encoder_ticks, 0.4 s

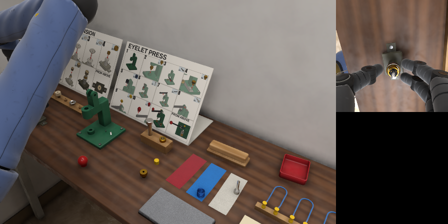R joints 124 -9 -104 102 -63 28 -148, 535 308 60, 0 0 -100, 99 -14 0, 35, tips 0 -29 177, 15 28 178, -15 29 178. Torso joints 456. Base. Camera 103 -750 763, 63 51 -58, 63 -78 0
3461,1943,862,3212,1336,2372,368,35,0,-29,177,15,28,178,-15,29,178,456,0,0,2048

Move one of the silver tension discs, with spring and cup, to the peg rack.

3461,1943,862,3212,1336,2372,368,23,0,-23,177,15,21,178,-15,22,178,456,0,0,2048
